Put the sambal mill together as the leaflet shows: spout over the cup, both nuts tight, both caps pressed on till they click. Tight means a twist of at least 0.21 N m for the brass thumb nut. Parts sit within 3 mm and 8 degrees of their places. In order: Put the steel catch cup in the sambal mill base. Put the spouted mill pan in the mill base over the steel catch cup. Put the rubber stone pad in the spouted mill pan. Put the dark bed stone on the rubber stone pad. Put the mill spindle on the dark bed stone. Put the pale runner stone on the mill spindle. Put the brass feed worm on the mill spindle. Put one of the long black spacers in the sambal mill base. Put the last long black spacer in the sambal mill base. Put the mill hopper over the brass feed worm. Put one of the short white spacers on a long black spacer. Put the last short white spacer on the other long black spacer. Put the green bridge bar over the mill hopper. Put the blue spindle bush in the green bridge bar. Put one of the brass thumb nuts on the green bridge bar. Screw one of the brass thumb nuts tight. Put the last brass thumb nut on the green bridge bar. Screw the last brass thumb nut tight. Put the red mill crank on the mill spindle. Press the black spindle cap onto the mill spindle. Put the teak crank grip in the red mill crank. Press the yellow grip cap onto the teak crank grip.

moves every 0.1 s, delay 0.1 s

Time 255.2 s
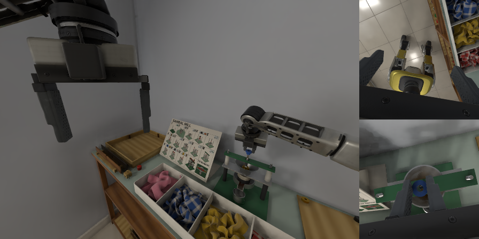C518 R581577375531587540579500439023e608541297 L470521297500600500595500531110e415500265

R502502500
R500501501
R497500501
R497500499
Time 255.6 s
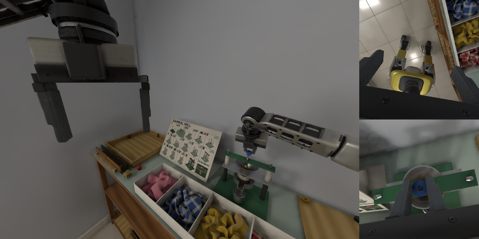C518 R582578375531587539579500439023e608541297 L470521297500600500595500531110e415500265

R500500497
R502500498
R502501501
R500502502
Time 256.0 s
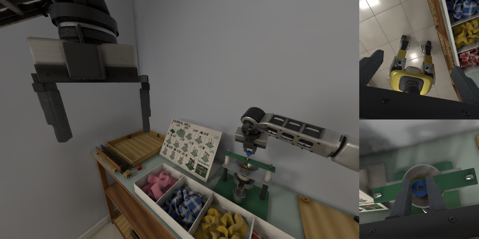C518 R581578374531587540579500439023e608541296 L470521297500600500595500531110e415500265

R499503501
hold
hold
hold
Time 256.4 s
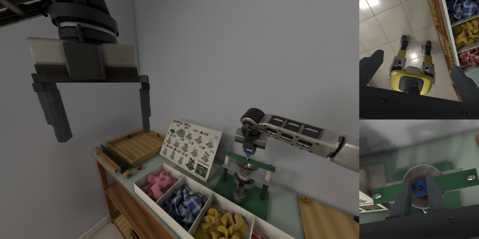C518 R581579375531587540579500439023e608542297 L470521297500600500595500531110e415500265

R499505500500500502500
R499509499500500504500
R500510499499500505500
R500508500499500505500
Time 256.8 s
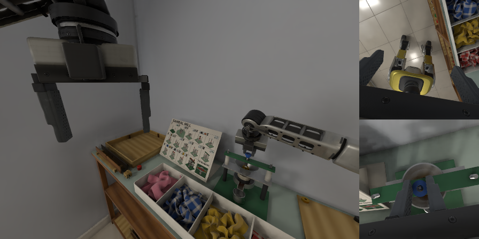C518 R581581375527588539579503438023e609542296 L470521297500600500595500530110e415500265

R500506501500500503500
R500505500500500502500
R500504499
R500504500
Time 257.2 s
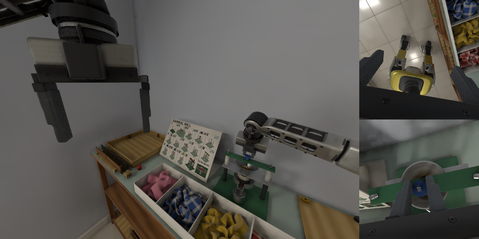C518 R581584375524589539579506438023e610543295 L470521297500600500595500530110e415500266

hold
R501503500
R502503500
R503502500
